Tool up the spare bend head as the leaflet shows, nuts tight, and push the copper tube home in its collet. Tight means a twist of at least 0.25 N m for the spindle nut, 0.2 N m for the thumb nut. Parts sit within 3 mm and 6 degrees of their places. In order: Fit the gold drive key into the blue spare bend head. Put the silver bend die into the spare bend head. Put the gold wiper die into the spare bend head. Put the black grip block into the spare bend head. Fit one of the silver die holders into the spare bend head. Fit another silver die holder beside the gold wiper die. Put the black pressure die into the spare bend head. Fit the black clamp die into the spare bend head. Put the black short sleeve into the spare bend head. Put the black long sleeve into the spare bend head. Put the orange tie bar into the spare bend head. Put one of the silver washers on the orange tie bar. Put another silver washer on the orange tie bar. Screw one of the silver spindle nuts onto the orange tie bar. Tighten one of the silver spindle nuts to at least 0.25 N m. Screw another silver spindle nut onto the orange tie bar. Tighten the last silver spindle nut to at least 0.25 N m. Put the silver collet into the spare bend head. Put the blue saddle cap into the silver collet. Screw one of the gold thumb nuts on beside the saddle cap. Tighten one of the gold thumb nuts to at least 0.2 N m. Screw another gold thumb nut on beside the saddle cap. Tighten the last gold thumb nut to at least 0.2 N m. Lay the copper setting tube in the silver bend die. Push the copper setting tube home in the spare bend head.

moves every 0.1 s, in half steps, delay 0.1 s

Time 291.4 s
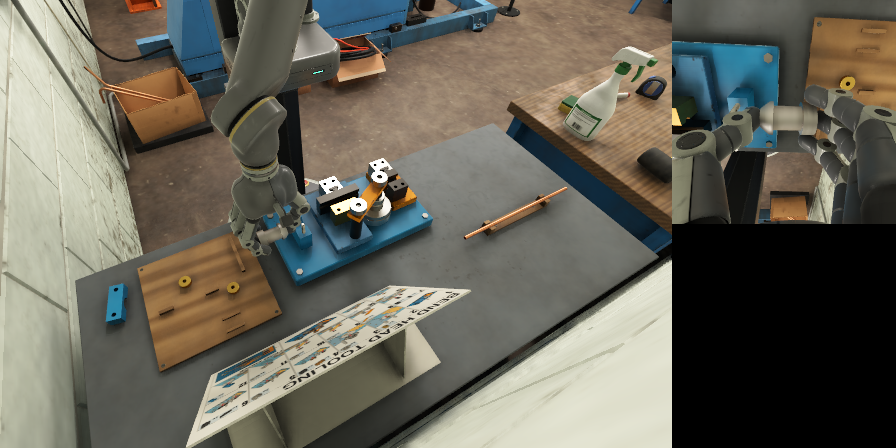C554 R476643356500600499411500454054t500464676i530530677m500541679r470530677e495514437

R543506572t500507499i500499500m500487498r500499500
R528536544t500511497i500497499m500485497r500497499
R512552519t500512497
R502548504
R500534500t500510498i500499500r500499500
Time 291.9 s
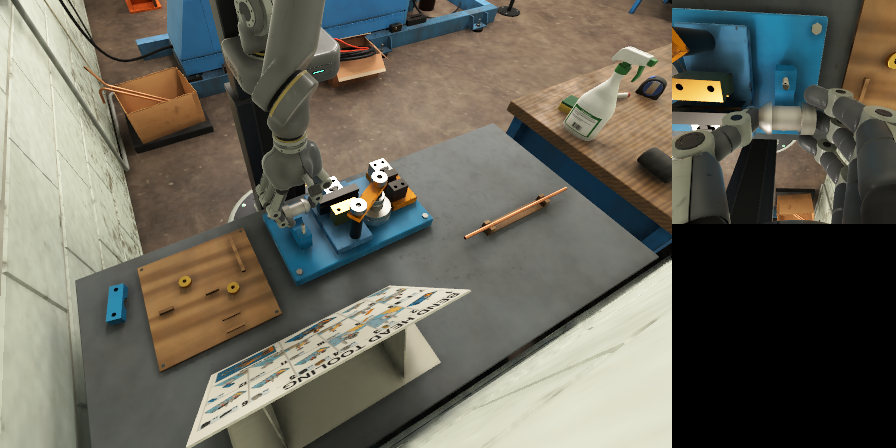C554 R484650369500600500412500453053t500464676i530529677m500540679r470528676e498514440

R500514500m500486497
hold
Rt500508498m500488497
R498498501i500501501m500488498r500501501
Rt500507499m500487498
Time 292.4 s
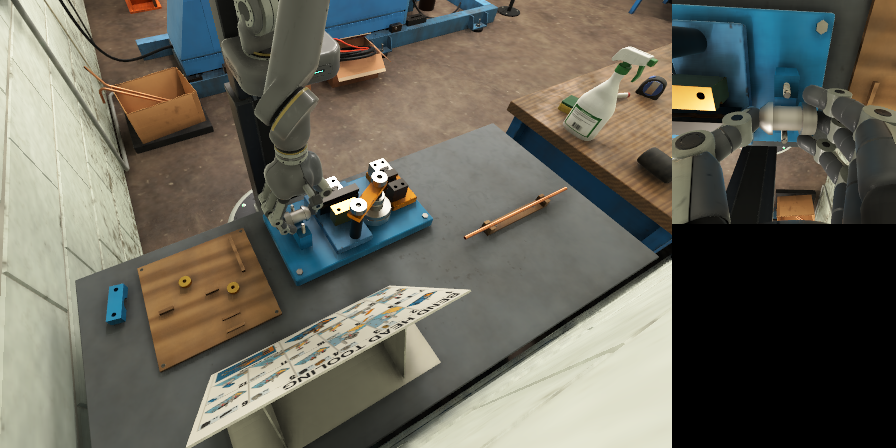C554 R484654369500600501411500453053t500464676i530528677m500541679r470528677e499515438

R499500498501500497500m500486497
R497504499502500495500
R497506499503498492500t500506499m500488498
R497504499503498492500i500501500m500489498r500501500
R496502497503500494500
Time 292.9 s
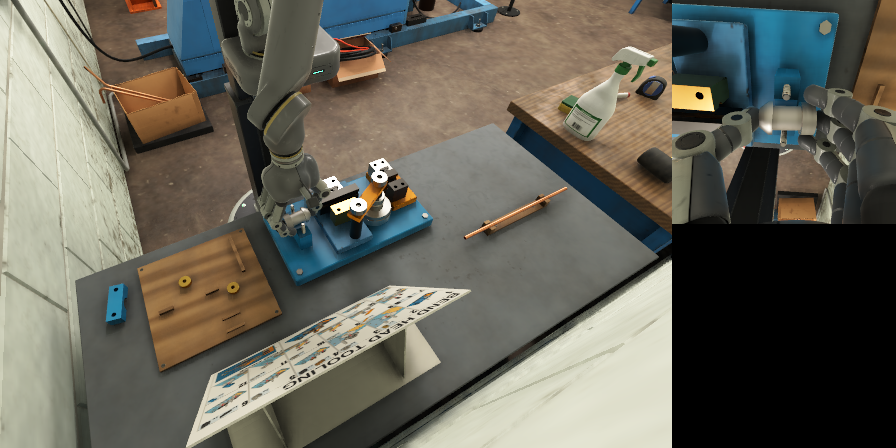C554 R483655369506600503412506453053t500464676i530529678m500541679r470529677e496516435

R497504499503500494500t500506499
R499508498m500488498
R500508500502500499500m500487498
hold
R503500501
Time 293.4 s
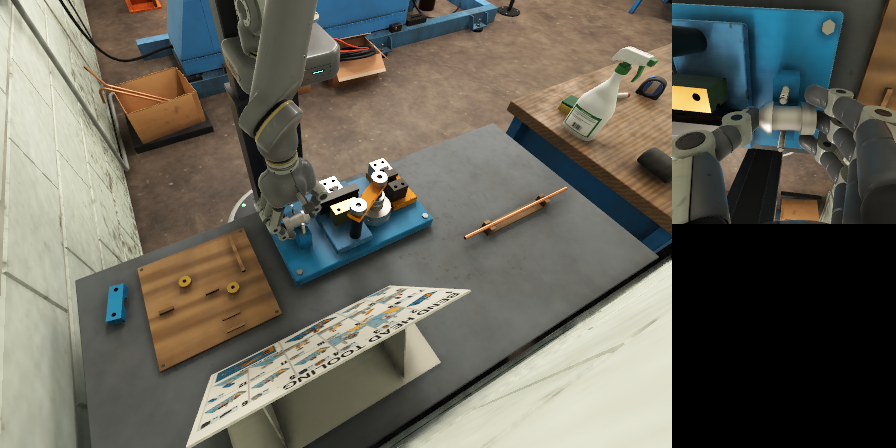C554 R483657369508600505412509453053t500464676i530530678m500540679r470530677e495517432

R504500503498500501500
R504500503497500504500
R505502504495500507500m500489498
R506506503494500510500
R506508503495500512500
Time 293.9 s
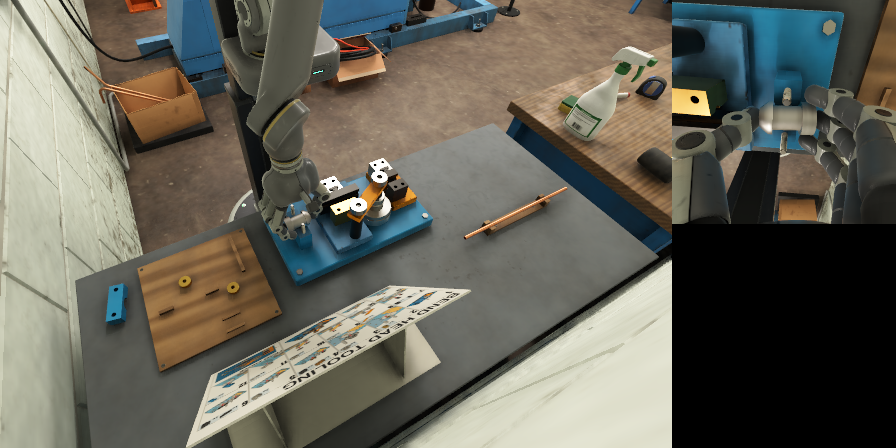C554 R484658369503600501412503453054t500464676i530530678m500541679r470530677e498517435

R505508504495500512500
R504508503495500507500
R503508501
hold
R501500502
